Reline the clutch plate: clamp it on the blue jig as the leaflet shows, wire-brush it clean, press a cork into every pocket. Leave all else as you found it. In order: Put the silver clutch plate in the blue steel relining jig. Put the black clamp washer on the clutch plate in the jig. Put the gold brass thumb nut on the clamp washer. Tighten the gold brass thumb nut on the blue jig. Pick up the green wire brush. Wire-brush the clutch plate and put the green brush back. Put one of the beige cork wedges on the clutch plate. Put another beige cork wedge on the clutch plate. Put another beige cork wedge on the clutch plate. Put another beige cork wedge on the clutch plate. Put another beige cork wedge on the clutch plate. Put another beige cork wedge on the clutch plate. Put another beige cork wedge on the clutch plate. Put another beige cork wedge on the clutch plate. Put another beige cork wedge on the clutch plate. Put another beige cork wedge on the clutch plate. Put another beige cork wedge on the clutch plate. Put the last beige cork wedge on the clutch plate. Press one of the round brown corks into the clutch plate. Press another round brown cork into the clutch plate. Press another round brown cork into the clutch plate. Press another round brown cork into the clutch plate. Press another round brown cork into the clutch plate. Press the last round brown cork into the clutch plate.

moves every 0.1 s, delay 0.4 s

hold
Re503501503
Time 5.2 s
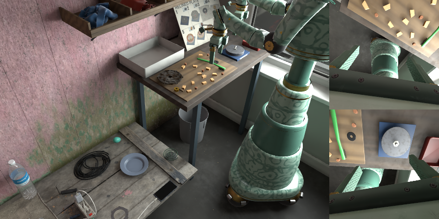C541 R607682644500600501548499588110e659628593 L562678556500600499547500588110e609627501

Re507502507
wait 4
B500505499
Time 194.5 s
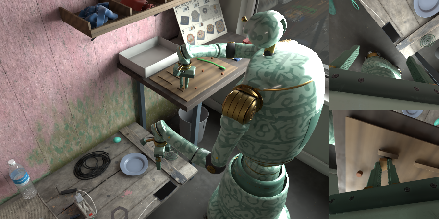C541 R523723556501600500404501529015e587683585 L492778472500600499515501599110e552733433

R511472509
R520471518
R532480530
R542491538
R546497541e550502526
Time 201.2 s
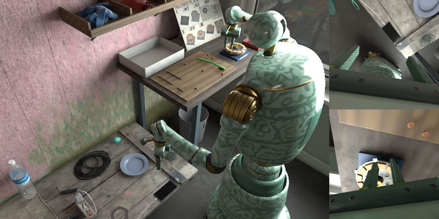C541 R594709641501600501407500538027e658670605 L492778472500600499515501599110e552733433

R486516495500501501500
R495513498
R499506500
hold
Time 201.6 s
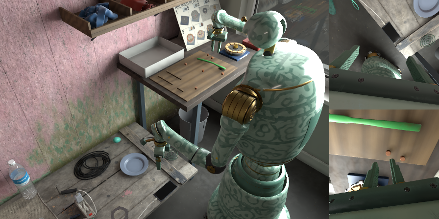C541 R575713635501600500410501543027e640674607 L492778472500600499515501599110e552733433

hold
hold
hold
hold
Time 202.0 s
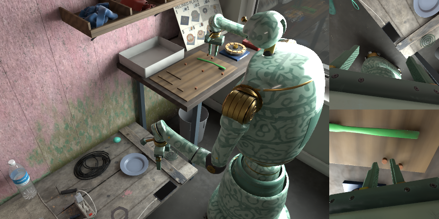C541 R573718634501600500410500543027e637677606 L492778472500600499515501599110e552733433

R501499500
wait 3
R500505499
R500511499
R500511499
R500509500
R500506500
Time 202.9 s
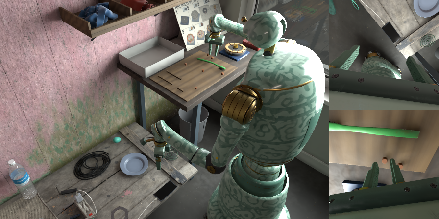C541 R573718635501600500410500543027e638677606 L492778472500600499515501599110e552733433

R500503500
hold
R500501499
R500500499500500500480
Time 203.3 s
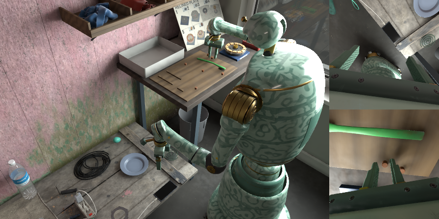C541 R573722634501600500410501543027e638679606 L492778472500600499515501599110e552733433

hold
hold
hold
hold
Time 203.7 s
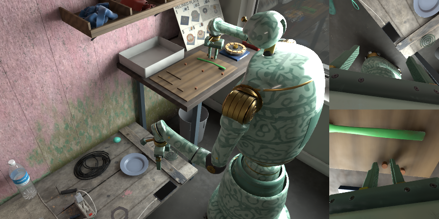C541 R573723634501600500410500543027e638680605 L492778472500600499515501599110e552733433

hold
R501490500
R503479501
R510472505500501500500
R519470511500502500500
R532478520500502500500
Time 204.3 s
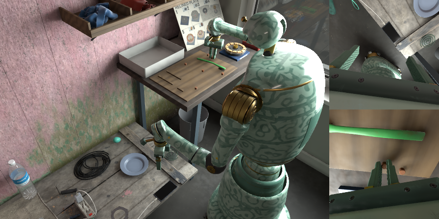C541 R573723634501600500410501543013e638680605 L492778472500600499515501599110e552733433

R544488527500503500500
R549494529500503500500
R550495530500503499500
R547495529500503499500
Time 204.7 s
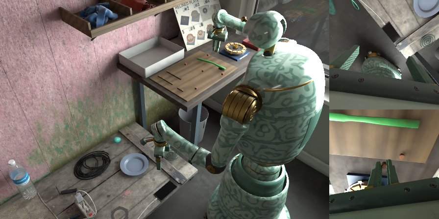C541 R579711638500600501411500545013e641674607 L492778472500600499515501599110e552733433

R544497526500502500500
R538501522501502500500
R530506518
R518511512501501500500
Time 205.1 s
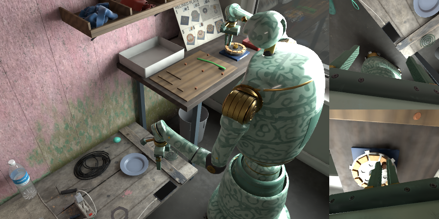C541 R600708651501600500413501549013e653669606 L493778472500600499515501599110e552733433

R509514505
R504509502
hold
hold
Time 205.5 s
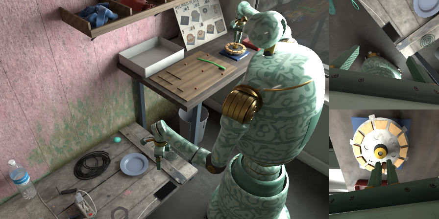C541 R615710661501600500414500551013e659668605 L493778472500600499515501599110e552733433

hold
hold
hold
R499500499
hold
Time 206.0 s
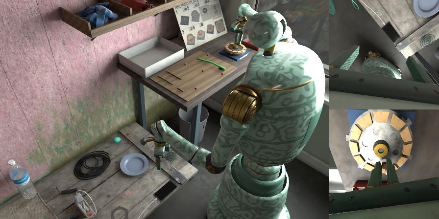C541 R617713662501600501414500551013e660669604 L492778472500600499515501599110e552733433

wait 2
R501502500
R501505501
R501506500
R500505499
R499502499
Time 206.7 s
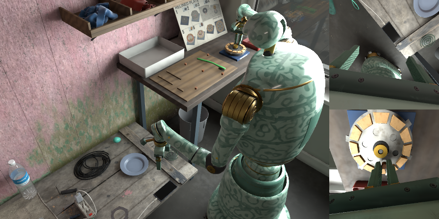C541 R617713662501600501414500551013e660669604 L492778472500600499515501599110e552733433

R499501498
R500503499
R501504500
hold
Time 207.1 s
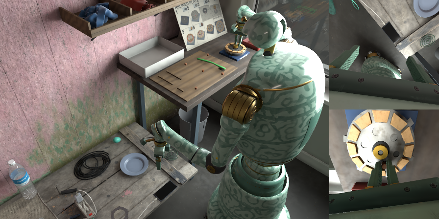C541 R617716662500600501414500551013e660669604 L492778472500600499515501599110e552733433

hold
hold
R500500499
R500499499
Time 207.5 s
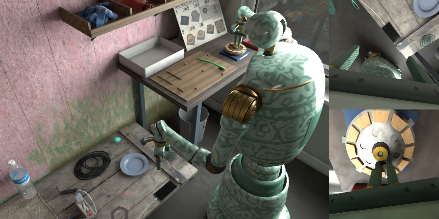C541 R617717662500600501414500551013e660670604 L492778472500600499515501599110e552733433

R500498499
hold
hold
R500500499
R500501499500500500515
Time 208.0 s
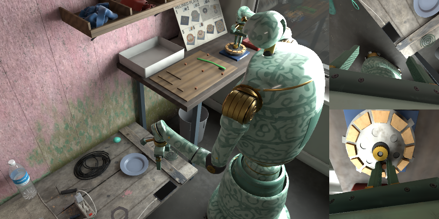C541 R617717662501600501414500551013e660670604 L492778472500600499515501599110e552733433

R500501499499500500506
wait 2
R501498499
R499489499
R495480498501500500508
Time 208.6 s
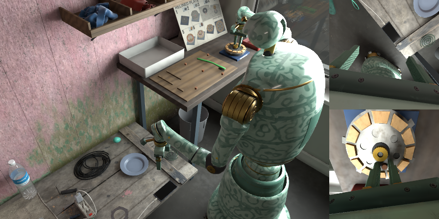C541 R616717661500600500414500551019e660670604 L493778472500600499515501599110e552733433

R484478495
R473481491
R460490486
R451499483
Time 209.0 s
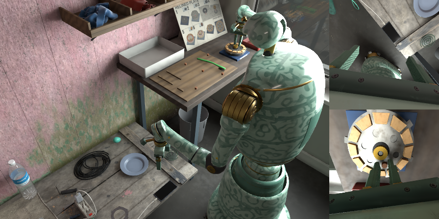C541 R616714661500600500414500552021e660669604 L493778472500600499515501599110e552733433

R447503483
R447504483
R450504483
R455504484500500500500
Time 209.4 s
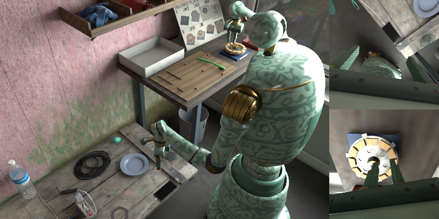C541 R602708656500600501414500551027e653669606 L493778472500600499515501599110e552733433

R463508487e468509497
R471513490
R483516494
R493515497
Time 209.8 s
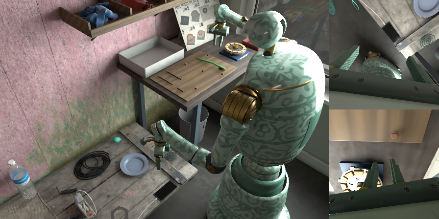C541 R579710649501600501414500552027e637672608 L492778472500600499515501599110e552733433

R498509499
hold
hold
hold
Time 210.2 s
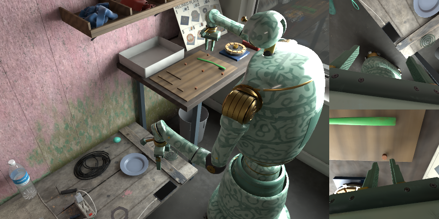C541 R568716645501600501414501552027e627675606 L492778472500600499515501599110e552733433

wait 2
R501505499
R501511499
R501511500
R500509500
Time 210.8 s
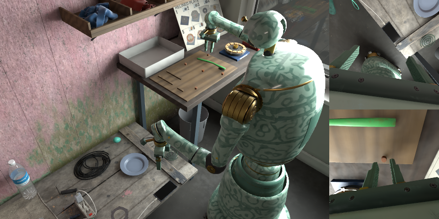C541 R568717645501600501414500552027e626677605 L492778472500600499515501599110e552733433

R500506499
R500504500
hold
R501500500
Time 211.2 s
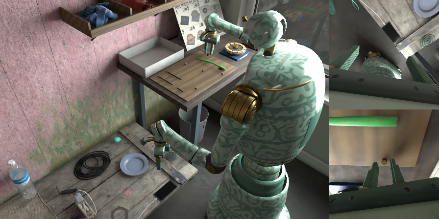C541 R568721645501600501414500552027e627678605 L492778472500600499515501599110e552733433

R501499499500500500480
hold
hold
hold
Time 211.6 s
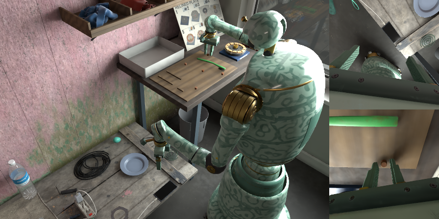C541 R568723645501600501414500552027e626679605 L492778472500600499515501599110e552733433

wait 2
R501490500
R503479500
R512471500
R523469501
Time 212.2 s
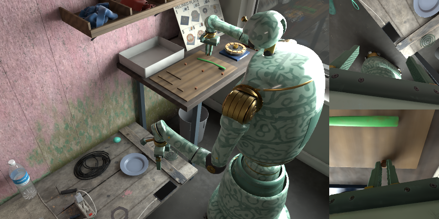C541 R568723645501600501414500552013e627679605 L492778472500600499515501599110e552733433

R540477502
R553487503
R557493503
R555496502
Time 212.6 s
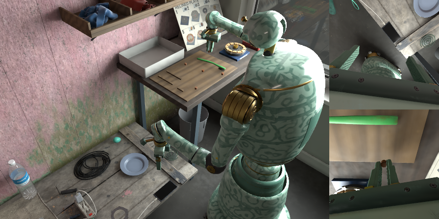C541 R570715645501600501414500552013e629676606 L492778472500600499515501599110e552733433

R547500502
R538505502
R525511501
R513514500
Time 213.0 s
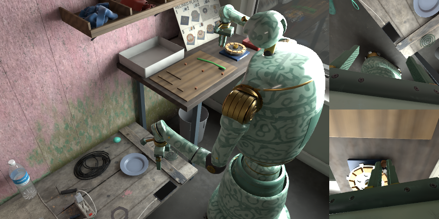C541 R591708647500600502414499552013e649671607 L493778472500600499515501599110e552733433

R505509500
R501503500
hold
hold
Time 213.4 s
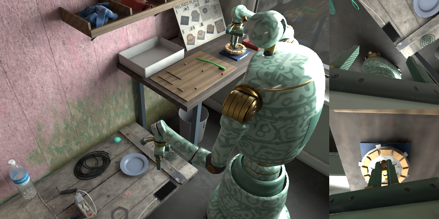C541 R607710648501600501414500552013e663668604 L493778472500600499515501599110e552733433

R500502500
R500505500
R500506500
R500505499
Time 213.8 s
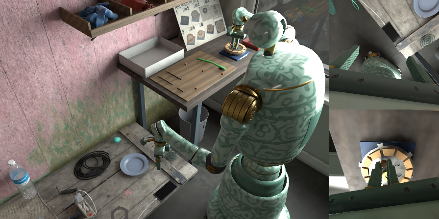C541 R608713648501600501414500551013e664668603 L492778472500600499515501599110e552733433

R500503498
R499501498
R500502499
R501504500
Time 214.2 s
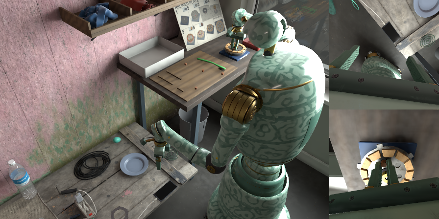C541 R608715648501600501414500552013e664668603 L492778472500600499515501599110e552733433

R501503500499500500500
hold
hold
R500500500
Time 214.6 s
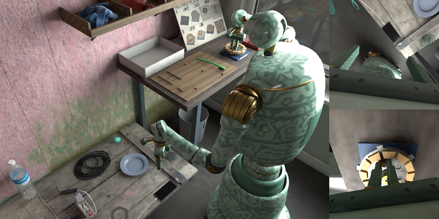C541 R608716648501600501414500552013e664669603 L493778472500600499515501599110e552733433

R500498499
hold
hold
hold
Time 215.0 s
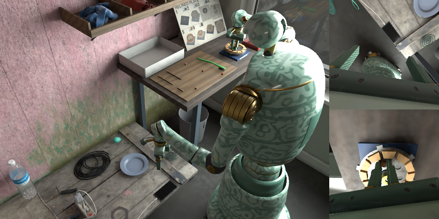C541 R608717648501600500414500552013e664669603 L492778472500600499515501599110e552733433

R501499500
R501501500500500500515
R501501500500500500506
hold
hold
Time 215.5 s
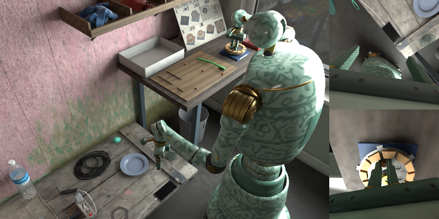C541 R608717648501600500414501552013e664669603 L492778472500600499515501599110e552733433

R500497499
R499487497500501500500
R497477492500504500508
R490477478500510500500
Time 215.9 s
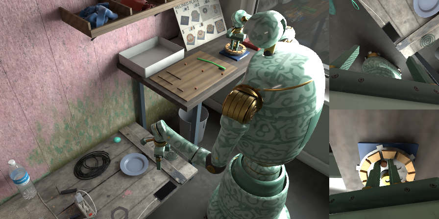C541 R608717648501600500414501552019e664669603 L492778472500600499515501599110e552733433

R483484464500517500500
R478493452500524499500
R475500444500529499500
R473503441499532500500
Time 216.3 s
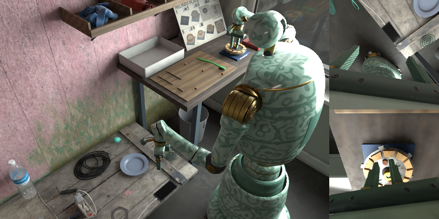C541 R607710645501600500417500556027e665667603 L492778472500600499515501599110e552733433

R473504441499534501500
R474504442499532500500
R475504444499529500500
R478508452499523500500
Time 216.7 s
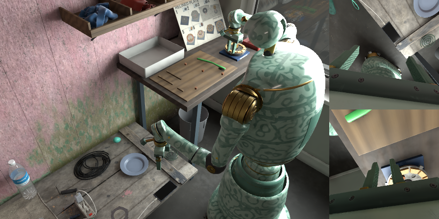C541 R597708623501600502444499583027e665665603 L492778472500600499515501599110e552733433

R483512462499517500500
R489515476499510500500
R495516488499505500500
R498511495
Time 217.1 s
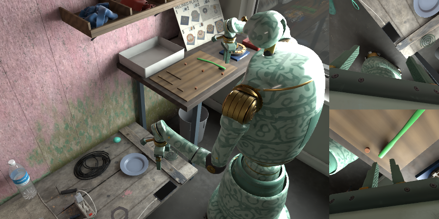C541 R586710599501600501488499599027e657667605 L492778472500600499515501599110e552733433

R500504498
hold
hold
R502502500
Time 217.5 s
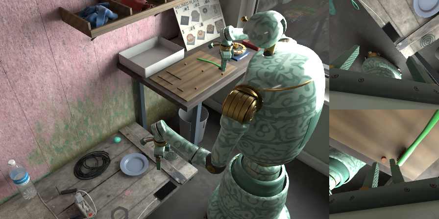C541 R582717590502600500502500600027e651671606 L492778472500600499515501599110e552733433

R504505500
R503507500
R501507500
R500507499
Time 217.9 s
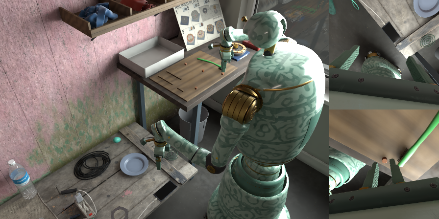C541 R582717590501600500502500600027e651671606 L492778472500600499515501599110e552733433

R501508499
R501507500
R500504500
R500502499
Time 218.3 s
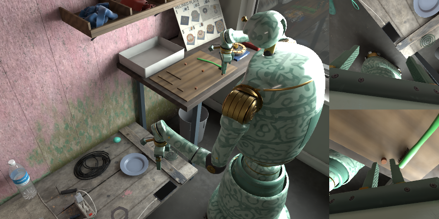C541 R583720590501600500502500600027e652672606 L492778472500600499515501599110e552733433

hold
hold
R500500500500500501480
hold
